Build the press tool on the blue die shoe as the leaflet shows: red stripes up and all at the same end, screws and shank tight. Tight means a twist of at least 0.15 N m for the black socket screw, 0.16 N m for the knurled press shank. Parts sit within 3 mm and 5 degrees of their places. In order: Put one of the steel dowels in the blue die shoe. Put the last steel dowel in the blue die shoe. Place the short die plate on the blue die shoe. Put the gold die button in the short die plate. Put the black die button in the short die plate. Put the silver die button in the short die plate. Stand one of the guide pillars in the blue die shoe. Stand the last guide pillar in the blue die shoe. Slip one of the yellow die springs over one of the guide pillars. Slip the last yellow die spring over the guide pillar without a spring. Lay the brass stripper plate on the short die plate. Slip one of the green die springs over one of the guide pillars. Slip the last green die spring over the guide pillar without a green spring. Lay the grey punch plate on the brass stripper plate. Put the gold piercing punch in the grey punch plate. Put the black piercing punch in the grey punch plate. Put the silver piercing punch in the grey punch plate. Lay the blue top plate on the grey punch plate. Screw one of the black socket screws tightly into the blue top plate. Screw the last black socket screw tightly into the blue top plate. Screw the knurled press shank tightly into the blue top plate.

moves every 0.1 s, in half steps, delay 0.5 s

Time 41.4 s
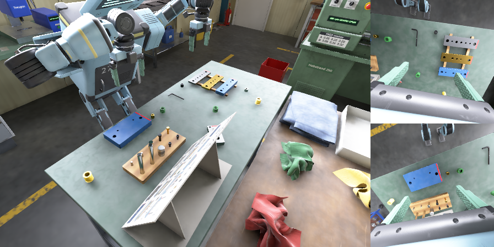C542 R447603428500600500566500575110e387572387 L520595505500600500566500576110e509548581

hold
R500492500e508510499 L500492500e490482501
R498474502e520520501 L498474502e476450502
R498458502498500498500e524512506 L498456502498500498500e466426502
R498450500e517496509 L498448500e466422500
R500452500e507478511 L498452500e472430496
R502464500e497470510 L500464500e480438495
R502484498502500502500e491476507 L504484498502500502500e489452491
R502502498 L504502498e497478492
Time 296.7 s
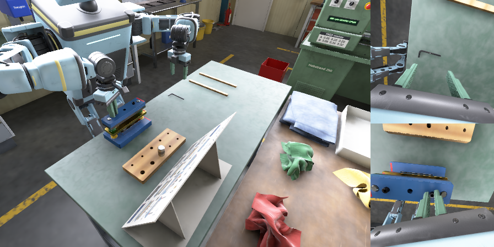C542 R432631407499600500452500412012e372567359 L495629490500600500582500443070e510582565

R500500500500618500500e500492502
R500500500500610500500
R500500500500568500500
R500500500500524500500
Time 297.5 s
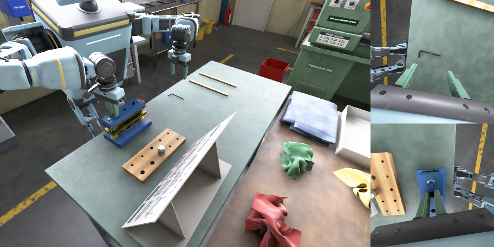C542 R432631406500600500414500551012e372565360 L495629490500600500582500443070e510582565

R500500500500402500507e500500500
R500500500500384500500
R500498500500382500500
R500500500500382500500
R500500498500382500500e498506498
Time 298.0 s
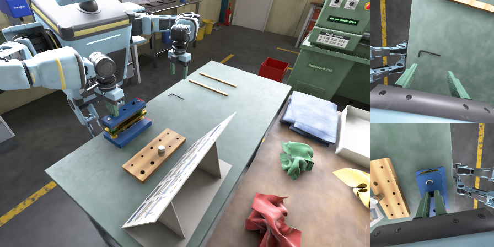C542 R432631406500600500415500553012e372565360 L495629490500600500582500443070e510582565

R500500500500384500500
R500500500500384498500
R500500500500382498500e498502500
R500500498500382500500
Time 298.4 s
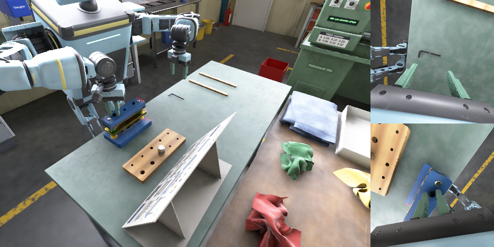C542 R432631406500600500403500476019e372566359 L495629490500600500582500443070e510582565

R500500500500382500500
R500500500500382500500e500504500
R500500500500382500500
R500500500500382500500
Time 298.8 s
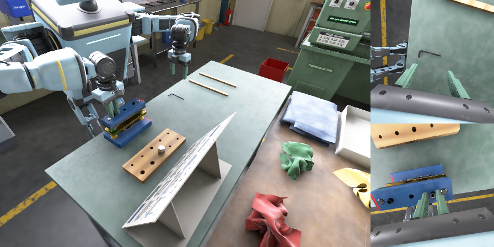C542 R432631407500600500457500410019e372568359 L495629490500600500582500443070e510582565

R500500500500382500500
R500500500500382500500e500502500
R500500500500382500500
R500500502500382500500
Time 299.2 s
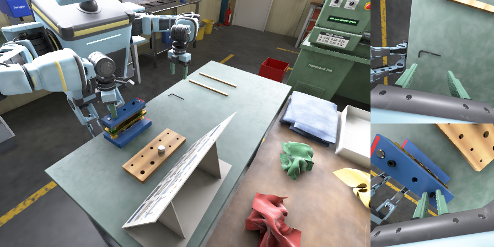C542 R432631407500600500543500410019e371569359 L495629490500600500582500443070e510582565

R500500502500384500500e502506500
R500500500500382500500
R500500500500382500500e500502500
R500500500500382500500
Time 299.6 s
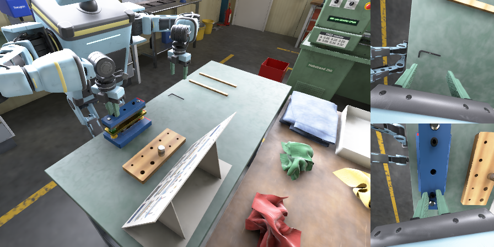C542 R431631406500600500597500476019e371570359 L495629490500600500582500443070e510582565

R500500500500382500500
R500500500500382500500e502502500
R500500498500382500500
R500500500498390500500
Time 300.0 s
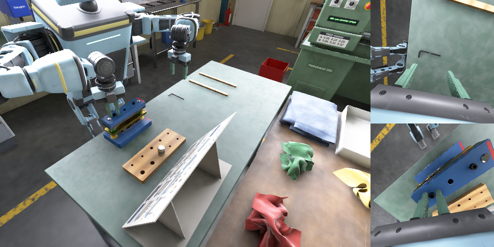C542 R431631406500600500580500560019e371571358 L495629490500600500582500443070e510582565

R500500500500432500500
R500500500500476500500
R500500500
hold
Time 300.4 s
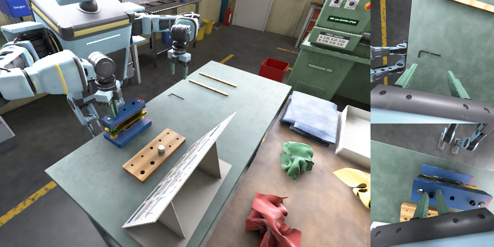C542 R432631406500600500504500600019e371572358 L495629490500600500582501443070e510582565

R500500500500510500481
R500500500500550500500e500492502
R500500500500592500500
R500500502500614500500
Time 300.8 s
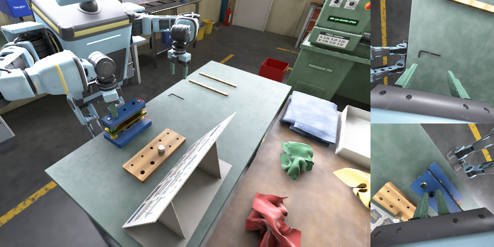C542 R432631406500600500453500588019e371573358 L495629490500600500582500443070e510582565

R500500502500618500500e502496500
R500500502500616500500
R500500502500618500500e500492500
R500500502502618500500
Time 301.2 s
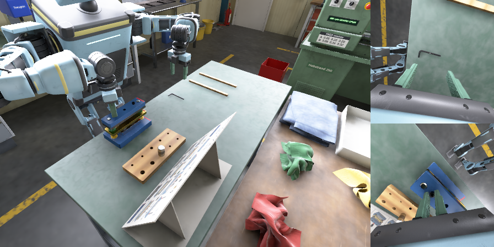C542 R432631406500600500467500594012e371573358 L495629490500600500582501443070e510582565

R500500504502616500500e500492502
R500500504500618500500
R500500504500618498500
R502500504500616498500e500494500
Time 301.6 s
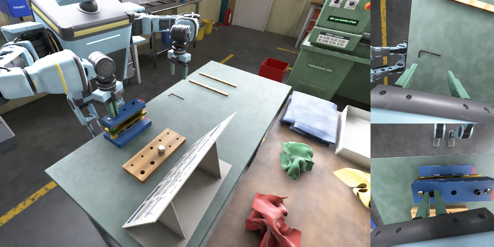C542 R432631406500600499551501586012e372572358 L495629490500600501582501443070e510582565

R502500504502618500500
R502500504502618500500
R502500504500616498500e502492502
R502500502500616498500
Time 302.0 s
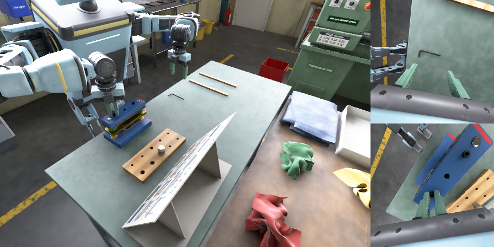C542 R431631406499600499599501515012e371570359 L495629490500600500582500443070e510581565

R502500502500618498500
R502500502500618500500e504494502
R502500502500618500500
R502500502500618498500e500490502
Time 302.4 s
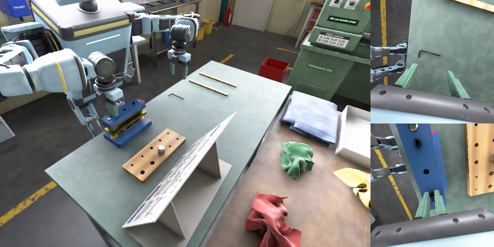C542 R431631406499600500574500433012e372570359 L495629490500600500582500443070e510582565

R502500502500618498500
R502500502500618500500
R502500500500616500500e500492500
R502500500500618500500
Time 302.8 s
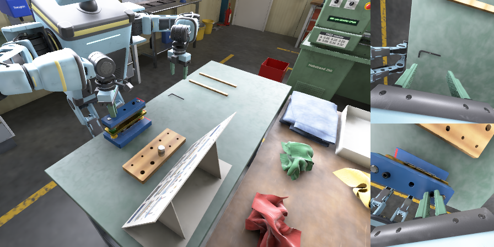C542 R432631407499600500485500401012e372568359 L495629490500600500582500443070e510582565

R500500500500618500500
R500500500500616498500e498490502
R500500500500610500500
R500500500500570500500
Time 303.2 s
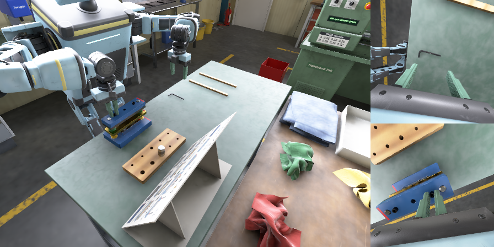C542 R432631407500600500420500440012e372567359 L495629490500600500582500443070e510582565

hold
hold
R500500500500500500500
R500500500500492500514
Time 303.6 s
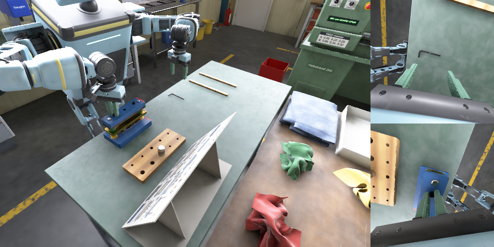C542 R432631406500600500403500524012e372565359 L495629490500600500582500443070e510582565

R500500500500452500507
R500500500500406500500e500502500
R500500500500386500500
R500500500500384500500
